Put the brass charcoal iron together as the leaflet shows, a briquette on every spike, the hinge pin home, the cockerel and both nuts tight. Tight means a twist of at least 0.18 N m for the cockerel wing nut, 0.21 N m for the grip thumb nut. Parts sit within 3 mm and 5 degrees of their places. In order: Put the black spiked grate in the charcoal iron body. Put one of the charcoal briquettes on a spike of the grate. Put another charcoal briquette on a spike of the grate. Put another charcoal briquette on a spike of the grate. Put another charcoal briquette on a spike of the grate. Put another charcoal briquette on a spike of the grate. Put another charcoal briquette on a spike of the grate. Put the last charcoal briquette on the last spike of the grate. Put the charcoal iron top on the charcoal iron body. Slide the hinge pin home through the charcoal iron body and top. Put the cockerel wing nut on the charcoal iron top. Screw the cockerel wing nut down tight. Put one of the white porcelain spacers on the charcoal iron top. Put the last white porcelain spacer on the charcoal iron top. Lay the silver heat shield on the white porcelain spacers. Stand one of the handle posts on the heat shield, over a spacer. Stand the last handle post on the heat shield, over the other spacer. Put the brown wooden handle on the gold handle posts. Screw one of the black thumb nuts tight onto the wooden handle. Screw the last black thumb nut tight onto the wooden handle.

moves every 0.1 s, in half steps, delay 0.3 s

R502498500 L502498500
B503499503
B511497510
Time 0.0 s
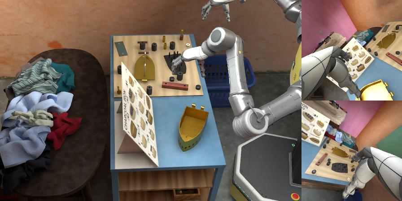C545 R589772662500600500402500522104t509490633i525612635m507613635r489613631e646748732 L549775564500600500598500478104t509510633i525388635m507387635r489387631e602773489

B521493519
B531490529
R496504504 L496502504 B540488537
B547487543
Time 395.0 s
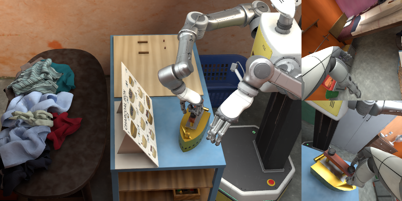C545 R554817543501600500598499478024t514524634i517583636m507547580r489543571e560758624 L567744458500600500572500570104t509510633i525388635m507387635r489387631e665733470

R537498517i500498499e484488528
R525498529i500501500e481492535
R510498522
hold
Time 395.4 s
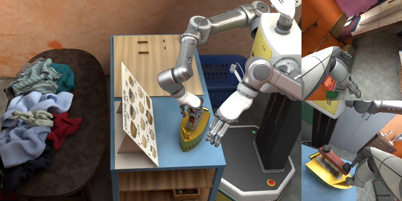C545 R554818539500600500598500478022t514524634i516576635m507547580r489543571e562758620 L566745457500600500572500570104t509510633i525388635m507387635r489387631e665733470

hold
Ri500501500
hold
hold
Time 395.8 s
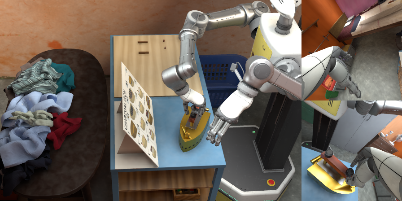C545 R557817543500600500598500478022t514524634i516577635m507547580r489543571e559757626 L566745458500600500572500570104t509510633i525388635m507387635r489387631e665734470

hold
R502498500
hold
hold
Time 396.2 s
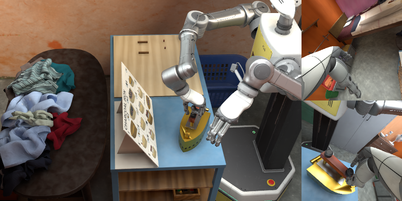C545 R557817543500600500598500478022t514524634i516578635m507547580r489543571e559757626 L566745457500600500572500570104t509510633i525388635m507387635r489387631e665734470

hold
R506498489
R511498474
R522498472
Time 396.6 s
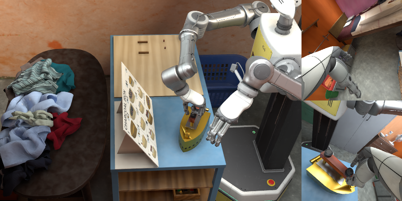C545 R557817542500600500598500478022t514524634i516578635m507547580r489543571e559757625 L566745457500600500572500570104t509510633i525388635m507387635r489387631e665734470

R528498483500502502500
R517498505
R499496524
R497498536t500501500e484494529
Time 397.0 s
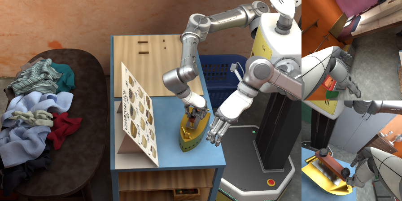C545 R559817538501600500598499478022t514524634i516578635m507547580r489543571e562758621 L566745457500600500572500570104t509510633i525388635m507387635r489387631e665734470

R508498542t501504500e481488535
R519498538t501506500
R519496528t501508499
R477496524t502509499
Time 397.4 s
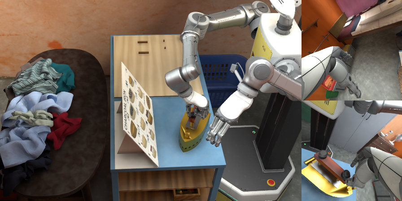C545 R560817540500600500597500477027t513519634i516578635m507547580r489543571e560756625 L566745457500600500572500570104t509510633i525388635m507387635r489387631e665733470

R435498522t502509499
R446500506t501503500
R485500485t500499500e517508463
R503498472t500497500e524502452
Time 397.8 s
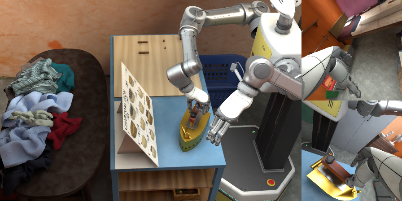C545 R560817547499600500597501477023t514523634i516578635m507547580r489543571e556755631 L567744458500600500572500570104t509510633i525388635m507387635r489387631e665733470

R499498465500500502500i498497500
R486498467i499494499
R485500475i499492499
R528500481i500491499
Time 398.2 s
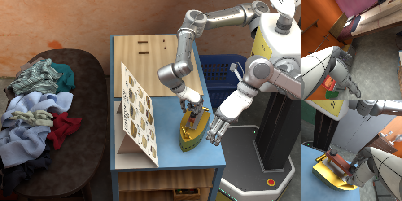C545 R553817545500600500597500478023t514525634i517583636m507547580r489543571e559757627 L566744458500600500572500570104t509510633i525388635m507387635r489387631e665733470

R572498486e499486506
R560496504i500499500
R522496521i500502500
R504498533
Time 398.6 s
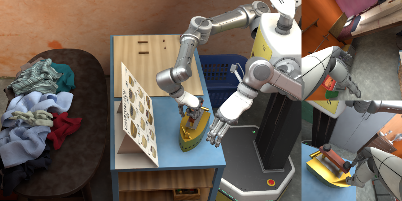C545 R553818538500600500597500477021t514524634i516577635m507547580r489543571e563759619 L566745457500600500572500570104t509510633i525388635m507387635r489387631e665733470

R506498540i500502500
R519496538t501506500
R520496532t501509500
R479496526t502510500e494504509
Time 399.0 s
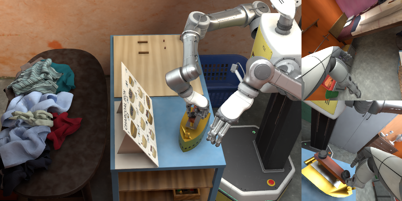C545 R560818540499600500597501478026t513519634i516577635m507547580r489543571e560756625 L566745457500600500572500570104t509510633i525388635m507387635r489387631e665734470

R435498520t502509499e502514490
R446500504t500502499
R485502485t500498500
R504498470t500496500
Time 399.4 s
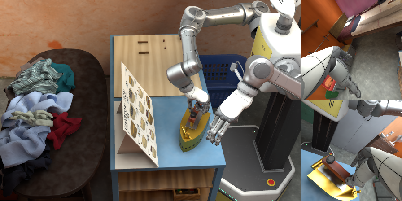C545 R560817547499600500597501478022t514524634i516578635m507547580r489543571e556755632 L567744458500600500572500570104t509510633i525388635m507387635r489387631e665733470

R497498461i498498500
R485500462i498496500
R481500472i498492499
R507498487i499491499
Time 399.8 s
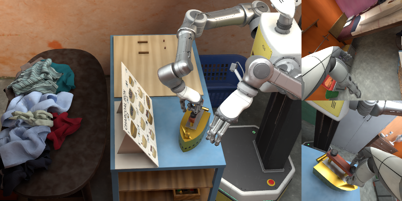C545 R553817546501600500598499478022t514525634i519581636m507547580r489543571e558757627 L566744458500600500572500570104t509510633i525388635m507387635r489387631e665733470

R536498501e496492509
R539496520i501500500e482486527
R525496529i501502500e481488533
R510498522
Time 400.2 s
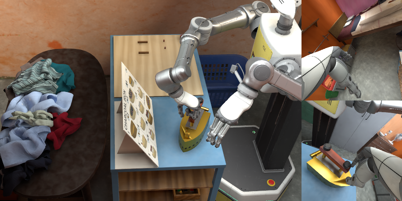C545 R552818539500600500597500478022t514524634i516577635m507547580r489543571e563759619 L566745457500600500572500570104t509510633i525388635m507387635r489387631e665733470

hold
hold
hold
hold
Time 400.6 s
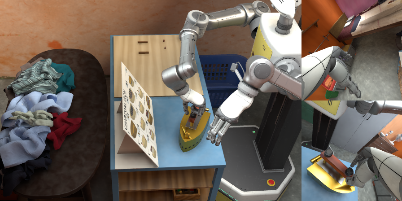C545 R557817543499600500597501477022t514524634i517577635m507547580r489543571e559756626 L566744458500600500572500570104t509510633i525388635m507387635r489387631e665733470

hold
R501496504500484500500
R502498502500468500500
R504500501500460500500
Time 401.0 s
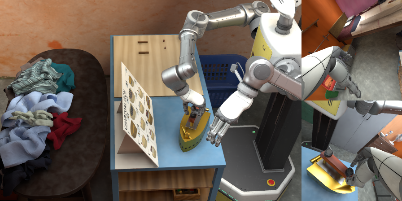C545 R557817543500600500597500477022t514524634i517578635m507547580r489543571e559756626 L566745457500600500572500570104t509510633i525388635m507387635r489387631e665733470

R504500501500458500500
R506498503500458500500
R505498505502462500500
R503498505502476502500
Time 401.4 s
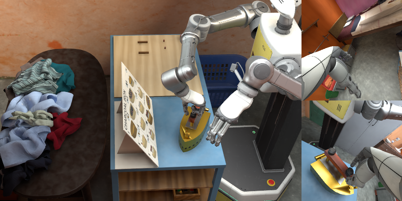C545 R557817543500600500600500495022t514524634i517578635m507547580r489543571e562759620 L566745457500600500572500570104t509510633i525388635m507387635r489387631e665733470

hold
hold
hold
R503498505t501503500i500498500
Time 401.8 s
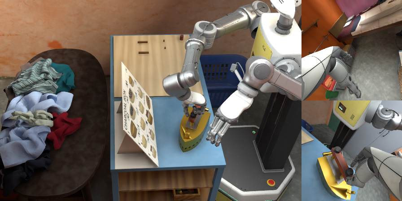C545 R557817543501600500598499520022t514524634i517578635m507547580r489543571e568761612 L566745457500600500572500570104t509510633i525388635m507387635r489387631e665733470

Rt501504500i500496500
hold
Rt500503500i499496500
Ri499497500
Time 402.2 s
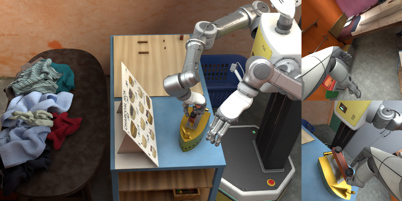C545 R557817543500600500598500521021t514524634i517577635m507547580r489543571e568761611 L566745457500600500572500570104t509510633i525388635m507387635r489387631e665733470

Rt500502500i500496500
Rt500503500i500496500
Ri500496500
R501498504500516500500t500503500i500501500e497492507
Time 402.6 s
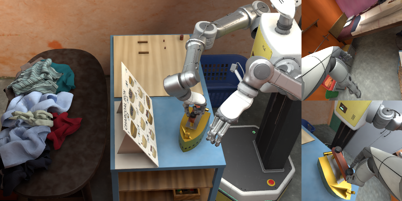C545 R557817543500600500598500521015t515528634i516573635m507547580r489543571e568761611 L566745457500600500572500570104t509510633i525388635m507387635r489387631e665733470

R501498504500546500500t500506499i501493498
R501498504500568500500t502521493i504478492m500500497r500500497
R503498507500576500500t503533486i506465484e449482584
R503498505498576500500t504536484i507462482m500500496r500500497
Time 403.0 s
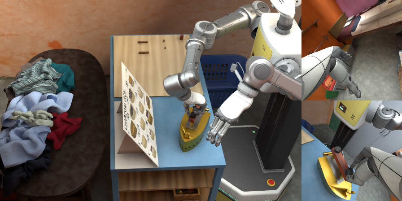C545 R557817543500600500599500517012t515530634i516571636m507547580r489543571e568760612 L566745457500600500572500570104t509510633i525388635m507387635r489387631e665733470

R503496505498572500500t504536484m500500497r500500497e467468575
R501496504496568499500t504536484m500500497r500500497
R501498504498564500500t504536483m500500497r500500497e487458555
R501496504498560500500t504536483m500500497r500501497
